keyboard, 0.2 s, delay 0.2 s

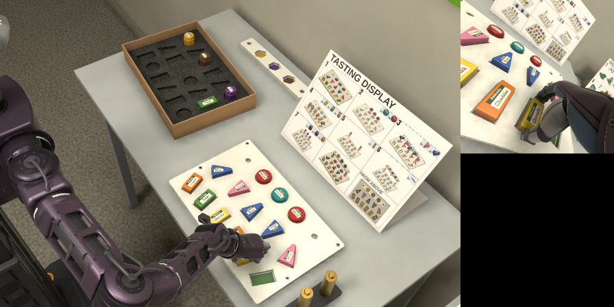R 45 1096 548, -2 100 2, 94 1 35, 54, tips 12 5 104, 20 72 105, 5 72 105, -9 36 47, -19 35 43. Base. Camera 1119, 0 78 62, 100 0 0

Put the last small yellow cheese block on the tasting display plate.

> a1 r26 w6 z18 thumb 0 -5 0 index 0 5 0 middle 0 6 0 ring 0 0 2 little 0 -1 2
